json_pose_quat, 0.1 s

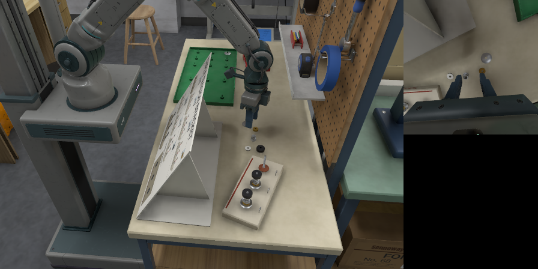R 581 -26 886, 0 0 -100, 36 93 0, 39. Base. Camera 504 -849 1546, -8 74 -66, 100 9 -1
{"arm": {"position": [0.581, -0.026, 0.886], "rotation": [0.001, 0.185, 0.983, 0.000], "gripper": 0.039}, "base": [0.000, 0.000, 0.000]}

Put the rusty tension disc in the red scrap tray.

{"arm": {"position": [0.591, -0.078, 0.903], "rotation": [-0.001, 0.185, 0.983, -0.001]}}
